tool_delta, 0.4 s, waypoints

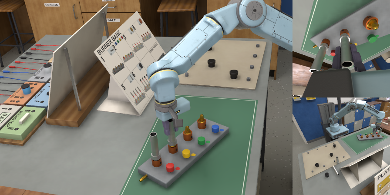R -13 748 1022, 0 100 0, 85 0 53, 21. Base. Camera 860, -6 52 85, 99 11 0

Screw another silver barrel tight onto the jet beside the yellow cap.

R503500500500500536490 B500500500
